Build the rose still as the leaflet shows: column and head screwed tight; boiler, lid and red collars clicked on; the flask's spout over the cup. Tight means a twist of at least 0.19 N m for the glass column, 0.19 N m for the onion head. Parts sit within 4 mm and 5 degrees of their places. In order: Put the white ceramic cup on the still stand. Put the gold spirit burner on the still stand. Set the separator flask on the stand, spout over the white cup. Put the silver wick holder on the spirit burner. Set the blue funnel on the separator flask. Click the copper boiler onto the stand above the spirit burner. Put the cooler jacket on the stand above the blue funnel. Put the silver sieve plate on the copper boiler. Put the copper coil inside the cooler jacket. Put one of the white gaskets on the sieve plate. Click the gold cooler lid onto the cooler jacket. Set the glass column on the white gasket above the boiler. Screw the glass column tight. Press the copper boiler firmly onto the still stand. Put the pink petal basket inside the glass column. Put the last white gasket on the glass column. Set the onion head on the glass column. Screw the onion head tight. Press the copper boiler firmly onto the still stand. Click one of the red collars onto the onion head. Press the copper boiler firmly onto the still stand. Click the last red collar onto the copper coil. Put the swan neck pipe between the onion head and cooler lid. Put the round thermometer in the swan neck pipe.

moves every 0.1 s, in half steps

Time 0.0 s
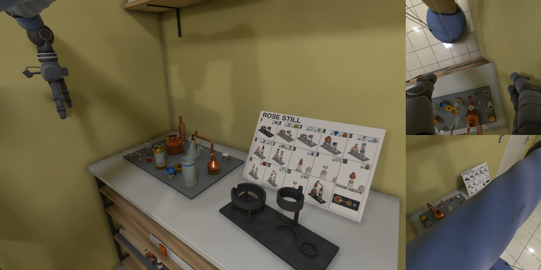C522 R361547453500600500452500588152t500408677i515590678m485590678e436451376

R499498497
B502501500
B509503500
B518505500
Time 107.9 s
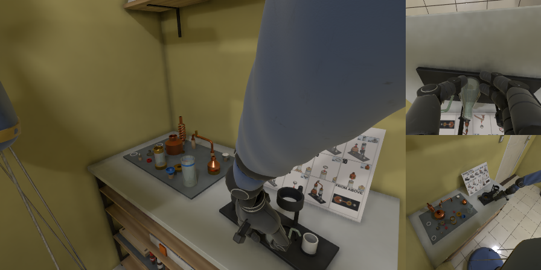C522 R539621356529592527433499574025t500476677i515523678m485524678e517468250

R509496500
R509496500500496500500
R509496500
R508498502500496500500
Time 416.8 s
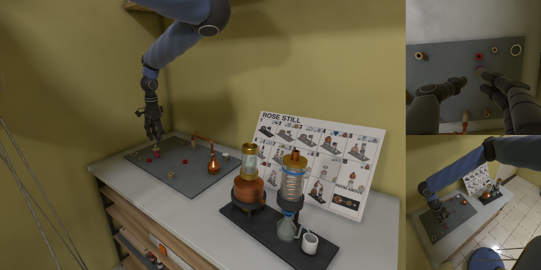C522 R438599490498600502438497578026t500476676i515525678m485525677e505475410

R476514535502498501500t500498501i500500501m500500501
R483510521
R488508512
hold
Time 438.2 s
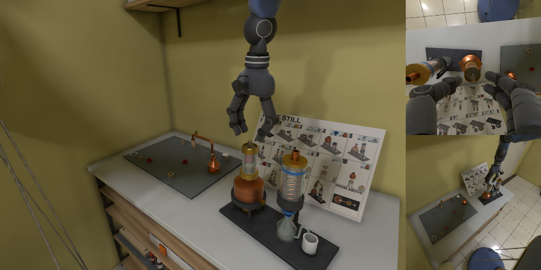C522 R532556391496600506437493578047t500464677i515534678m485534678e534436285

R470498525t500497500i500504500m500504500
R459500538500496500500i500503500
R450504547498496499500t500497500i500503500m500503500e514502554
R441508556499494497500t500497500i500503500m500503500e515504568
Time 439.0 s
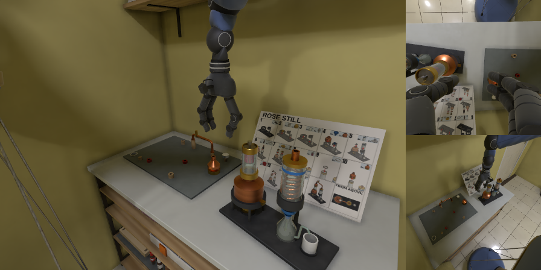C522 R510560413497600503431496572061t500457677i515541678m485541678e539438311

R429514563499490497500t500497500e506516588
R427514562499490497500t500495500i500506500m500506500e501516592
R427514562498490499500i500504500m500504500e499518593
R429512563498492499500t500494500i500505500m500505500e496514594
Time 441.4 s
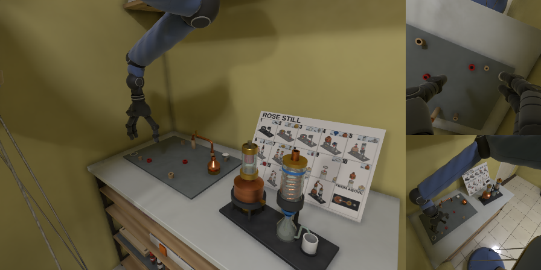C522 R424596488499600500410499543115t500431677i515568678m485568679e499469419

R452520539501494498500t500497500m500503500
R463514531503496499500
R474510521502498501500m500502499
R487504509
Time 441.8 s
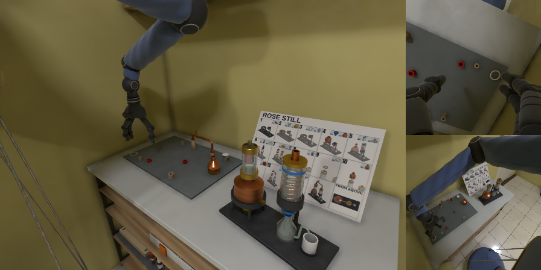C522 R417599494499600500408499540119t500428677i515570679m485570678e491473426

R494500504
hold
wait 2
Rt500497500i500504500m500503501
Rt500490501i500510500m500509501
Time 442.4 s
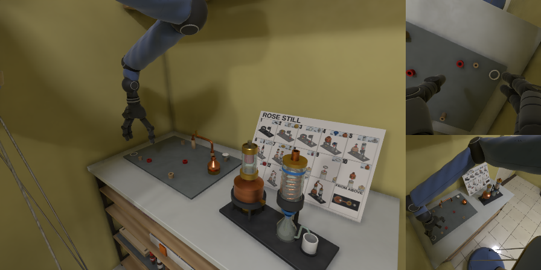C522 R417599494499600500408499540123t500427677i515572679m485573678e490473426

Rt500488501i500516500m500510501
Rt500484500i500516500m500511501
Rm500511499
Ri500505499m500508499
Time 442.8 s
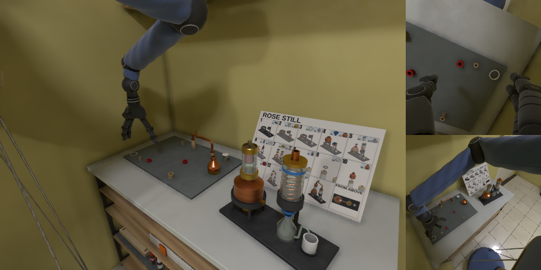C522 R417599494499600500408499540152t500409677i515590678m485587679e490473426

Rt500498499i500501500m500505499
hold
Rt500503499i500497500m500497500
R492500503501498498500t500506502i500495502m500494502
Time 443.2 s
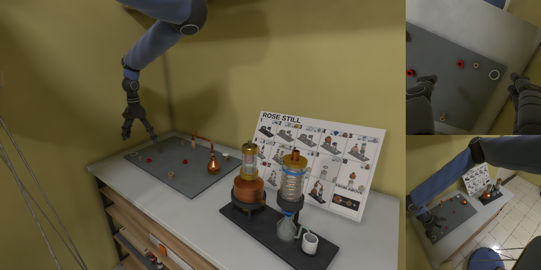C522 R417600494499600500408499540152t500411677i515588679m485588678e490473426

R488504507t500503500i500498500m500497500
R481508511500498500500t500504500i500496500m500496500
R477510515500496500500t500506499i500491499m500493499
R470514521500496500500t500510499i500490499m500489499
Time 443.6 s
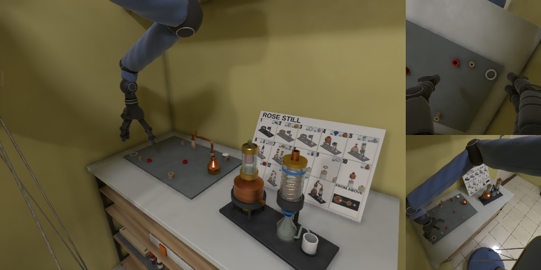C522 R413602497499600500407499538141t500417677i515580679m485581678e487474429

R464516523500496500500t500509499i500490499m500489499
R464518523501496498500t500508500i500490500m500489500
R467518522501494498500t500506500i500489500m500488500
R471520519t500506500i500488500m500487500e465510521
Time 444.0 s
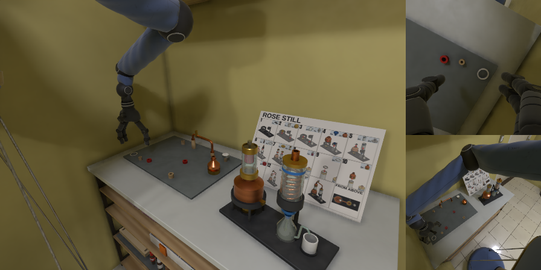C522 R406606502500600500406500534117t500428677i515568678m485567678e479477434

R474522516500498500500t500506500i500489500m500488500
R479524514500498500500t500507500i500489500m500488500
R481528511t500508500i500488500m500488500
R485526508t500509500i500488500m500488498
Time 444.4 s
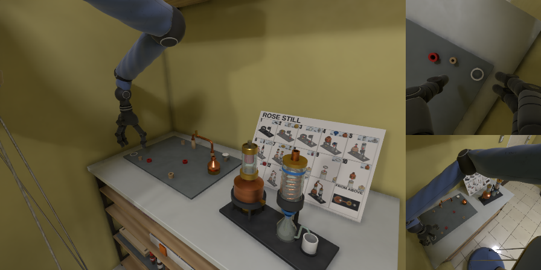C522 R402612505500600500406500534094t500436677i515554678m485552678e473480437

R490524506t500509500i500488497m500488493
R490522506t500509500i500488491m500488488
R490518506t500509500i500488486m500488485
R491512505t500509500i500490485m500496493
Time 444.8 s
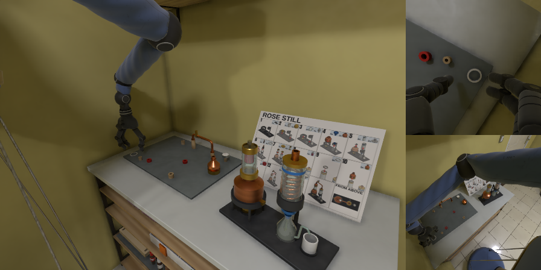C522 R401617506500600500406500533067t500447677i515538667m485536664e469484438

R495508502t500511493i500497493m500496494
Rt500512488i500497495
Rt500512484i500499498m500498497
Rt500510492i500497497m500498498
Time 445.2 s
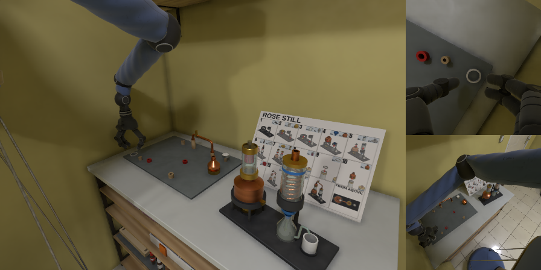C522 R400618506500600500406500534049t500462663i515533660m485533660e469484438

Rt500509501i500493497m500494497
Rt500498503i500501500m500501500
Rt500499496i500502501m500502501
Rt500501495i500499500m500499500
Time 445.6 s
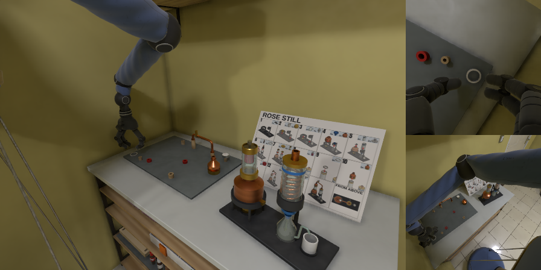C522 R400618506500600500406500534046t500465662i515533660m485533660e469484438

Rt500500496i500501500m500501500
Rt500500497i500501500m500501500
hold
Rt500500499
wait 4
R498500499
hold
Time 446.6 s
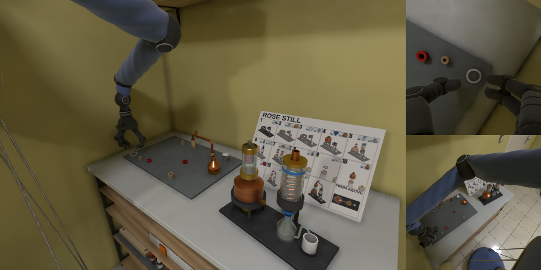C522 R401618506500600500406500534045t500465659i515533660m485533660e469485438

R498498499
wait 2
R498504499500502500500t500499500i500499500m500499500
R498510499500506500500t500502500i500498500m500497500
R496516498502512501500t500500501i500499500m500499500
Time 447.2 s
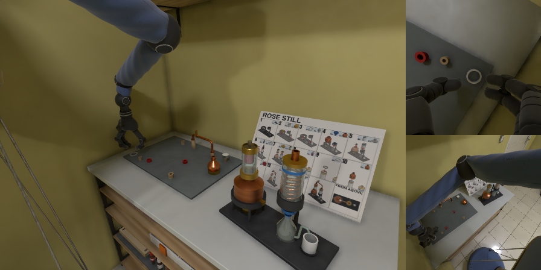C522 R401619506500600500406500535045t500465659i515533660m485532660e469486437

R496520498502514501500t500505498i500496499m500496499
R498522499502516501500t500503499i500499500m500499500
R497522501502516501500t500506498i500497499m500497499
R497518501502512501500t500501500i500500501m500500501
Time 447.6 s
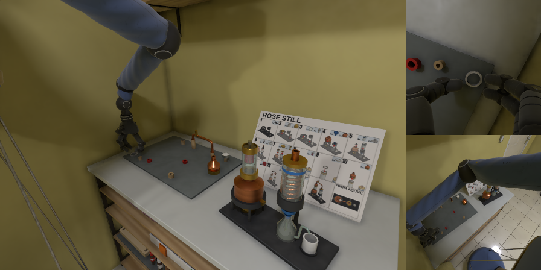C522 R400624506499600501411498546038t500469658i515530659m485530659e468490435

R496514500500508500500t500503500i500497500m500497500
Rt500499501i500500501m500500501
Rt500498501
Rt500498501
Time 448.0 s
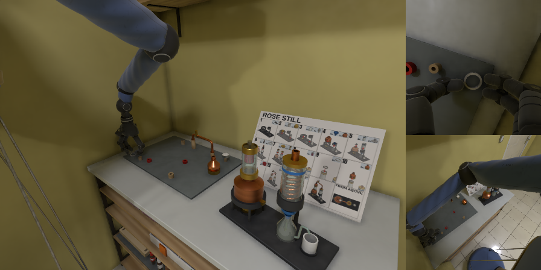C522 R400626506499600501413498549037t500470658i515529660m485529660e467492435

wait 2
R498500499
R498502499
R498504499e496498503
R498504499
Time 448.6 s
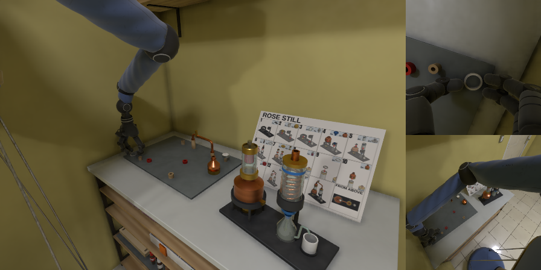C522 R400627506499600501413498549037t500469659i515529660m485529660e467492435

R498502499
R496502498
R498502499
hold
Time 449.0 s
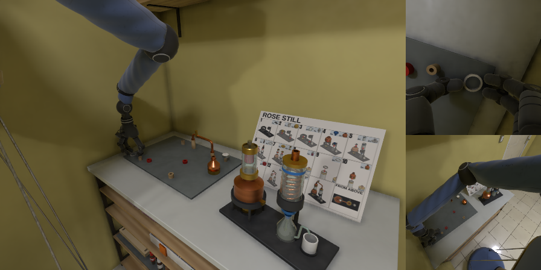C522 R400628506499600501413498549037t500469659i515529660m485529660e466492435

R498500499
R498500499
R498500499
R498500499
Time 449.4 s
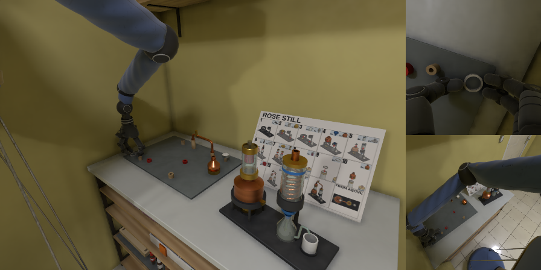C522 R400628506499600501413498549037t500469659i515529660m485529660e466492435

R498500499
R498500499
hold
R497500501
hold
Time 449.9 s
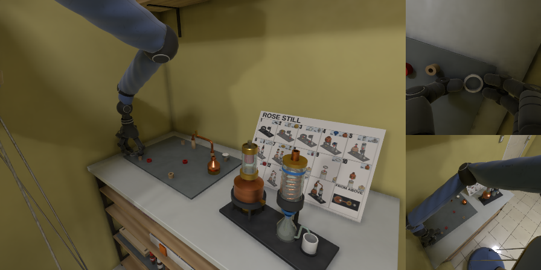C522 R400629506499600501413498549038t500469659i515529660m485529660e466493435

hold
R498498499
hold
hold
hold
hold
hold
hold
R500500500
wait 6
Rt500505500i500495500m500495500
hold
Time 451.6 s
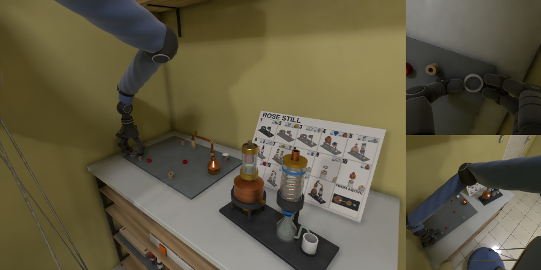C522 R400629506499600501413498549034t500471658i515528660m485527660e466493435

R497500501t500505500i500495500m500495500
Ri500495500m500495500
R498500499501500498500t500499500i500499500m500499500
Rt500501499i500498499m500498499
hold
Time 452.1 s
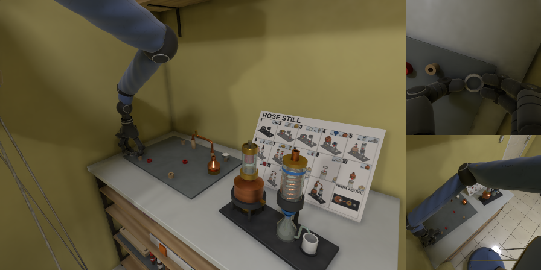C522 R400629506499600501413499549030t500472658i515525660m485525660e466493435

R498500499t500503499i500497499m500497499
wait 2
R498498499
R498496499
R498490499
R498486499
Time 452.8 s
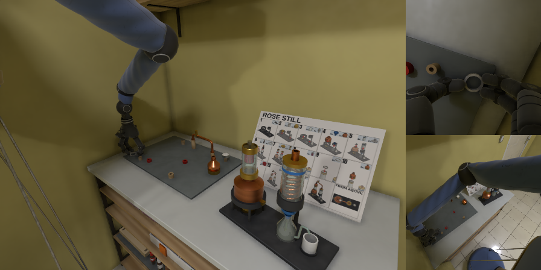C522 R400628506499600502413499549029t500473658i515525660m485524660e466492435

R498484499
R498482499
R498480499
R498480499
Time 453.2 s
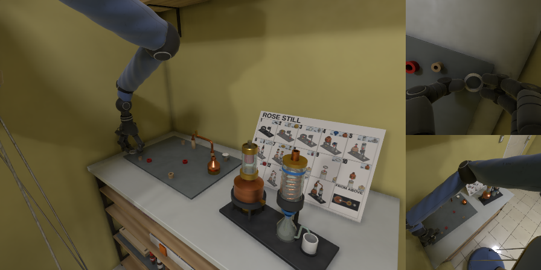C522 R400624506500600502413499549029t500473658i515525660m485524660e468491435

R496482498
R496486498
R498490499
R497492501
